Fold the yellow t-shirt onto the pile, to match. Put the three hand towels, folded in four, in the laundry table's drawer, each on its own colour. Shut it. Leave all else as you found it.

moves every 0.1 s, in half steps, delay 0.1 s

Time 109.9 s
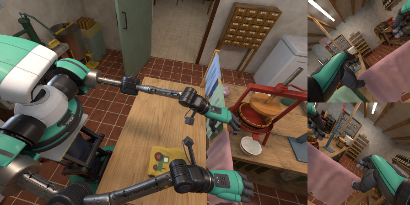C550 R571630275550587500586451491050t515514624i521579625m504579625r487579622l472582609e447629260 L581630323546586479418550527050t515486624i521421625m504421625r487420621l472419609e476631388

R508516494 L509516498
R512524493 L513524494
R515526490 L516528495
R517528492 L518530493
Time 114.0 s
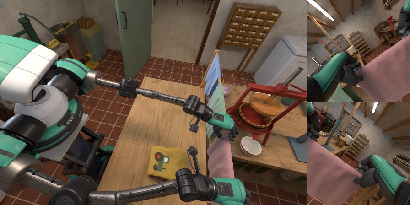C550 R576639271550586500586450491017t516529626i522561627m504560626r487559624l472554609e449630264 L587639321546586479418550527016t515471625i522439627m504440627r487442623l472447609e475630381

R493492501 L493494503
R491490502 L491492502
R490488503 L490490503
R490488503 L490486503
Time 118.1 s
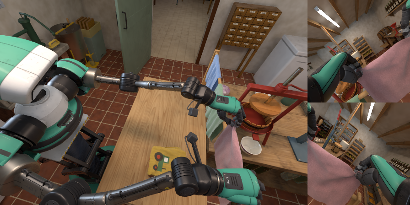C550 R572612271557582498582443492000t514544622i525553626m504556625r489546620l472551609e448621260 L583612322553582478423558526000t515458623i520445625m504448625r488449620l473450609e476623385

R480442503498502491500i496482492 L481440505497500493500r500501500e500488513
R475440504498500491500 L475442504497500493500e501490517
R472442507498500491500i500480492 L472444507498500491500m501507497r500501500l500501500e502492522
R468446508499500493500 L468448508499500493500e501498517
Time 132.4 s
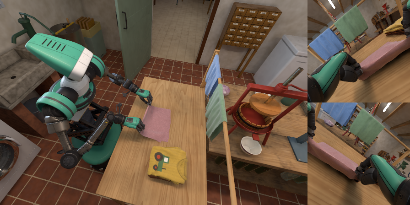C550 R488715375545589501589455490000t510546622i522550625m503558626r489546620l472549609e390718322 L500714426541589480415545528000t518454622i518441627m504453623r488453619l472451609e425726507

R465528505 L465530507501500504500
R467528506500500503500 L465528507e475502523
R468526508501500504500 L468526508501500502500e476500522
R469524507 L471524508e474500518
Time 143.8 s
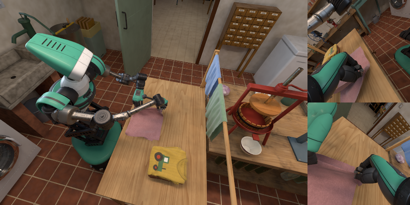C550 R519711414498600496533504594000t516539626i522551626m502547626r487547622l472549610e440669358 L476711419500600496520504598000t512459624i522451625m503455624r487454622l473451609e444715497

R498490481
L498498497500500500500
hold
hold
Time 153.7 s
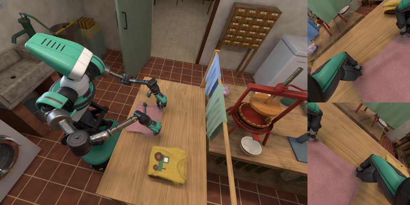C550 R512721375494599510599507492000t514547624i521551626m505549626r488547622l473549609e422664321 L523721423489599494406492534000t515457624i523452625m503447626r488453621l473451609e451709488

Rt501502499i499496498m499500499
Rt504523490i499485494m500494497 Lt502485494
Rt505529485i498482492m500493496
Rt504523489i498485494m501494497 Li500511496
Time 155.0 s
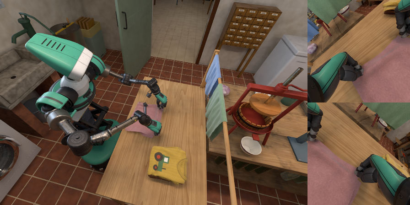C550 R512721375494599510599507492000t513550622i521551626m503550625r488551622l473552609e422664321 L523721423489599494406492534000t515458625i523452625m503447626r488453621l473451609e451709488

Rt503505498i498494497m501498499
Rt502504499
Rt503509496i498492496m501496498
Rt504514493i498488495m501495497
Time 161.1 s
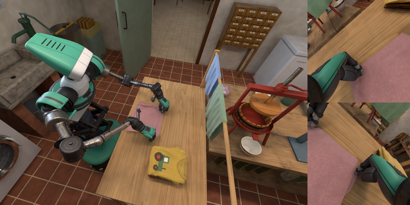C550 R505730366502600500599498488000t514554621i522547624m503551626r487549622l473551609e415666314 L527728420482598496407485534000t515458625i523452625m503447626r488453621l473451609e453707483

Ri497485493
hold
R500502500
R504502499 L504500499499500498500t501492496i499502499m501500498r499494501l498495501
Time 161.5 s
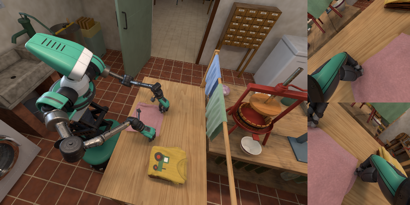C550 R505730366502600500599498488000t514554621i522547625m503551626r488547622l473549609e415666314 L527728420482598496407485534000t515458625i523452625m503447626r488453621l473451609e453707483

R510502500 L506500498498500497500t500506499i499491501m500491499r500490500l498488501
R514502499 L509498498498500494500t500515500i499484501m501489499r499478502l499477501
R517502499m502490495e510494510 L510498497498500494500t501516501i500482501m500488500r500484500l501483500
R519502498 L509498498498500494500i499486499m500491501l501491499
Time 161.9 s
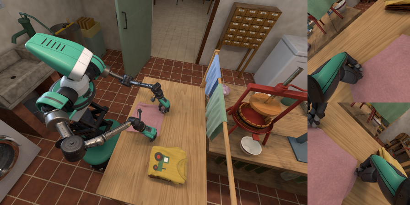C550 R506730366502600500599498488000t514554621i522547625m503550626r488547622l473549609e416666315 L528728419484599495407487534005t515463624i522446627m504441625r487443622l471440610e453707483

R519502498 L507498497498500494500t500505500r501496499l501497499
R516502500 L504494499499502493500
R514502499 L504486499501502492500m500499500r500499500
R513502497 L503478500500504490500
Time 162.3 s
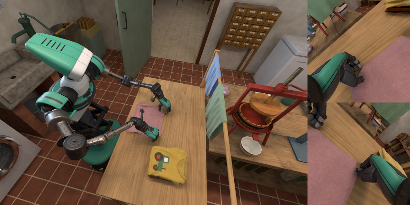C550 R510730366502600500599498488000t515554621i522547625m505550626r488547622l473549609e418665317 L529728419489599494407492535027t515475625i521432626m504432626r488431622l472429610e452708483

R512502498 L502474499500504490500
R510502500 L502476499498504491500
R507502499 L502480499499502493500
R504502499 L500488500501502494500
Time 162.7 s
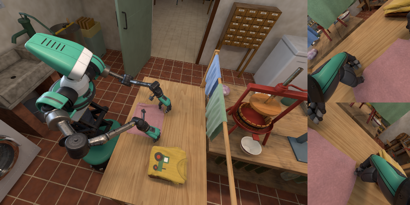C550 R513730365502600500599498488000t515554621i522547625m505550626r488547622l473549609e419665318 L530723419496600493407499537028t515475624i521432626m504432625r487431622l472429610e452707484

L500496500
hold
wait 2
L498498501
R502492499 L493494508500508500500
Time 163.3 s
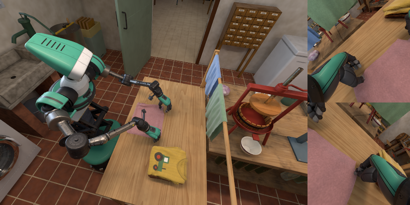C550 R513730365502600500599498488000t515554621i522547625m505550626r488547622l473549609e420666318 L530722419498600494408500538028t515475624i521432626m504432625r487431622l472429610e452707485

R502482499 L487488516502516499500
R500470500m500489494 L482484525502520499500
R498466501 L477480529502522499500
R497466505500490500500 L472478532502522499500
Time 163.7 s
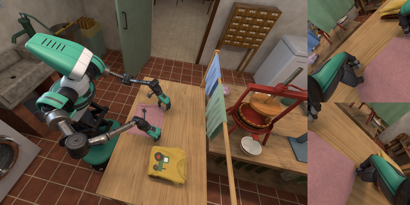C550 R513727365502600500599498488000t514554621i522547625m504551626r488547622l473549609e419665318 L528720421498600495411501546028t515475624i521432626m504432626r487431622l472429610e452708488

R496466511500482500500t502489504i499502501m501500499r500502500l500501500 L469476535504520499500
R492462519500476500500i499503501r500504500l500504500 L470474537504520499500
R490460529500476500500e495480497 L472474538502520499500
R487462536500476500500t502493503i499500500 L472476538502522499500
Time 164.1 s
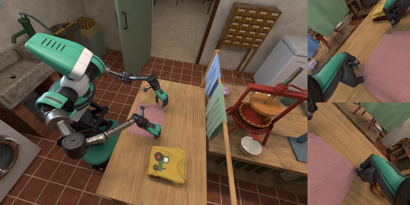C550 R512720367502600500600498498000t513553621i522549625m503551626r488548622l473550609e418662317 L522715428499600497419501559028t515475624i521432626m504432625r487431622l472429610e450708495

R487462538500476500500t502498501i499497499m501497499 L472478535503522500500
R487462538500474500500t503499500m501497498 L475476530503520500500
R487468536500474500500t502497501 L477480526503520500500
R491474530501476502500 L480484523502522499500
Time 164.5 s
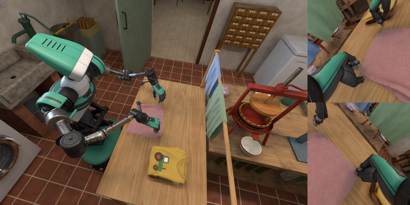C550 R510712375502600500599498516000t513553621i522549625m503551626r488551622l473553609e418659317 L517710436500600499429501570028t515475624i521432626m504432626r487431622l472429610e449707502

R493480523501478502500t503501500i499495498m501496498 L487488518502520499500
R496488514502486499500t503502500 L492494509
Rt503501500i499496498 L497496502501504502500
Rt503506497i498493497m501495497
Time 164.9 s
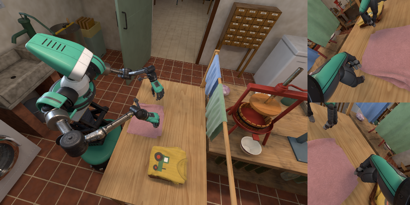C550 R508708380502600501595498530000t513553621i522548625m503551626r488551622l473553609e418659318 L514708439501600500438500579028t515475624i521432626m504432626r487431622l472429610e448706505

Ri498494497
Rt504508496i498492496m502494497
Rt504511495i499491496m502493497
Rt505514493i499489495m502492496
hold
Rt503510495i498491496m501493496
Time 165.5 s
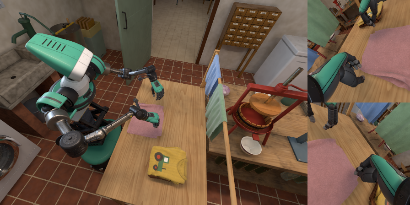C550 R508708380503600501595497530000t514555620i523548624m504552626r488551622l473553609e418659317 L514708439500600500439500579028t515475624i521432626m504432625r487431622l472429610e448706505

hold
Rt503510495
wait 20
B502501500
B508505500
L501500502 B516510499
B522513499
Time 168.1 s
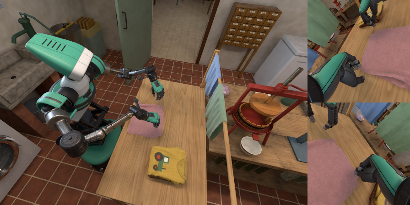C550 R509708380503600501595497530000t514555620i522548624m503551626r488551622l473553609e419659318 L514707440500600500439500579028t515475624i521432626m504432625r487431622l472429610e449706505

B522513499
B517510499
B508505499
hold
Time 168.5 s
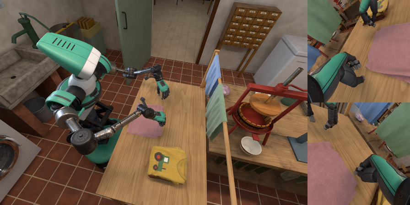C550 R520709383502600501595498530000t514555620i522548624m503551626r488551622l473553609e428659321 L525709443499600500439499579028t515475624i521432626m504432626r487431622l472429610e459706508

hold
hold
hold
hold
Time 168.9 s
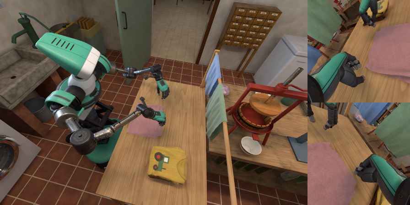C550 R519708383503600501595497530000t514555620i522548624m503551626r488551622l473553609e428659321 L524707442500600500439500579028t515475624i521432626m504432625r487431622l472429610e459706508

hold
R497496500 L497496500
R498496504500496500500t503509496r500501500 L496498501500502500500t500503500i500497500m500497500r500497500l500498500
R502498519498486501500t502497500i498501499m500502499r499508501l499507501 L481500505499514498500t500504500i500496500m500496500r500496500l500496500
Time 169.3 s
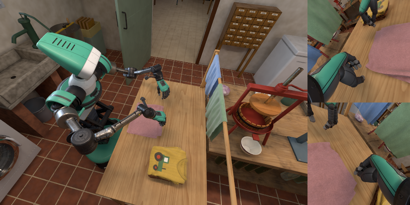C550 R519708383503600501595497530000t514555620i522548624m503551626r488551622l473553609e429659321 L525708443500600500439500579028t515475624i521432626m504432626r487431622l472429610e459706508

R505500535498474504500t502481504i499517502m500512501r499520501l499517501 L463504509496524498500
R506500549497466505500t501463505i500526501m500521501r500523500l499520500 L450504512496530498500
R505500557497464505500i501528503m499523502r501515499l501518499 L442504513497532500500
R506500562495466504500t502469505i500522502m501515500r501509499l501511499 L436504516497532500500
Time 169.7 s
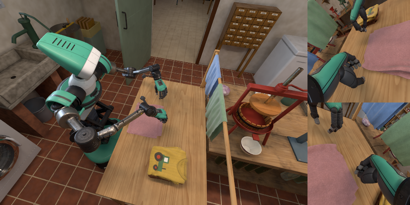C550 R520708388501600500591499542000t513554618i521550623m503556625r487564623l471564610e432660324 L520708444501600499448502586035t515478624i521428626m504428626r487428622l472425610e456708512

R506500565497466502500t501488500i499508500m501507499l501506499 L433504515496532501500
R505500567498466504500i499502499r500503500e533500548 L433506515496532501500
R505500567497466505500e537504555 L436508516497532500500
R504500563497466505500t500499500e535508557 L444510514497530500500
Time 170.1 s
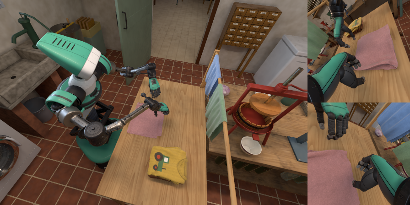C550 R521708402497600497576504565044t515518625i521576626m504576626r488577622l472579609e439661333 L505709447501600496472505596036t515479624i521428626m504428626r487427622l472425610e450711518

R500504561497466505500e527510553 L452512510496530501500
R499506560497468502500 L457512501496528501500
R495512561497472500500 L457516491496524501500
R492524563498472501500 L458522480497522502500
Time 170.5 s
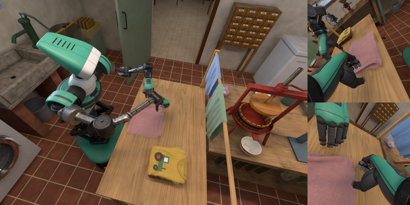C550 R521709415495600493558508581045t515516625i521577625m504577626r488577622l472579609e446662345 L495712449501600493492508599036t515479624i521428626m504428626r487427622l472425610e445713521

R489532563498472501500 L460526473497522502500
R489540560496472501500 L464528467496522501500
R488540553496474501500 L467530468496522501500
R491538540497472500500 L476530473497522500500
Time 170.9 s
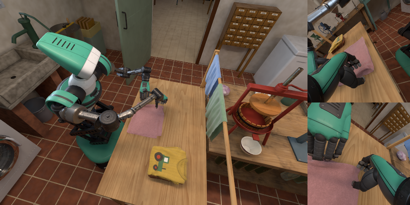C550 R520714426495599491542510590045t515516625i521577625m504577626r488577622l472579609e450667356 L487716445499600491506510599036t515479624i521428626m504428626r487427622l472425610e442716520

R494536525498474501500 L485530481497520500500
R496536511 L493530491497512500500
R498534504 L498530497
R499532498e500508500 L500530500
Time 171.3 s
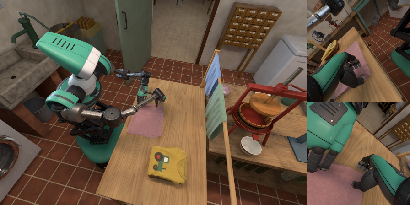C550 R518722433496599488525512596045t515516625i521577625m504577626r488577622l472579609e451672364 L483722440498599488520512597036t515479624i521428626m504428626r487427622l472425610e441719518

R500530500 L500530500
R500524500 L500526500
R500520500500498500500 L500520500
L500512500
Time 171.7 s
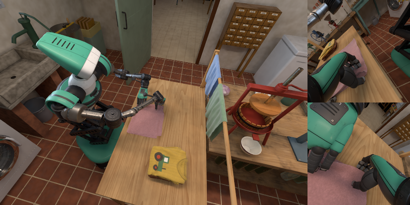C550 R518729433497599488525512596045t515516625i521576625m504577625r488577622l472579609e451674364 L483729439497599488521512597036t515479624i521428626m504428626r487427622l472425610e438720519

R500510497m500501500
hold
R500510497i500501501
Rt500504500i500498501m500497501r500496500l500496500 Lt500497501i500505500m500504500r500504500l500502500
